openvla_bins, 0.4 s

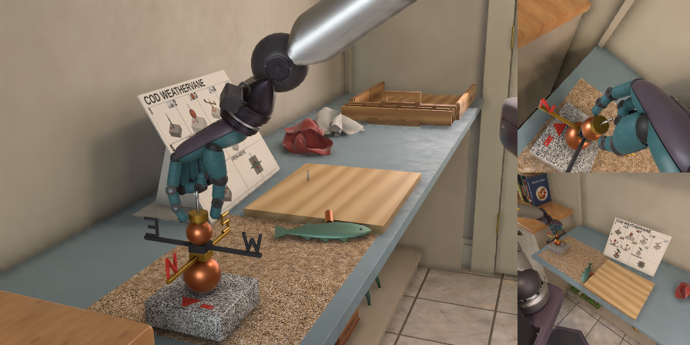R -84 54 870, 0 98 20, -94 -7 34, 12, tips 1 29 125, 30 66 126, 7 45 69, -10 41 62, -21 40 56. Base. Camera 1257, -3 -96 -28

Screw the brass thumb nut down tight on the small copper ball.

128 128 128 128 128 128 0 142 138 127 120 116 125 128 128 128 128 128 128 128 128 128 128 128 128
